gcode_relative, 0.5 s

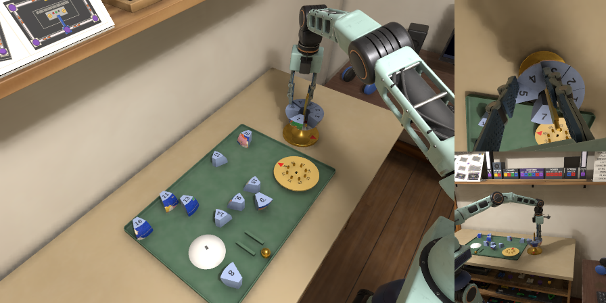R 581 -418 128, 1 0 -100, -90 -43 0, 44. Base. Camera 198 425 791, 45 -53 -72, -78 -63 -3

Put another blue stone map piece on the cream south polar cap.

G91 G1 X0.0 Y0.6 Z9.1 A0.0 B0.0 C0.0 S53.8
